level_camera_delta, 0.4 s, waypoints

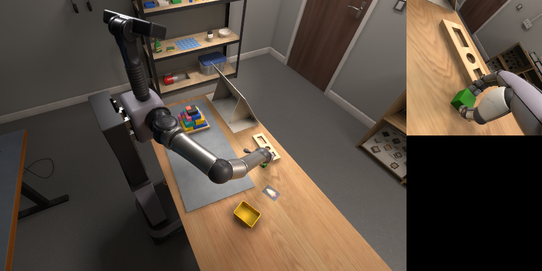R 320 967 632, 0 100 0, 74 0 67, 29, tips 13 20 104, 19 62 105, 5 62 104, -9 34 54. Base. Camera 1820, -1 76 65, 100 1 0

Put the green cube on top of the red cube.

R500506500500500500510t499493501i501504501m500502501r500500502 B500500500
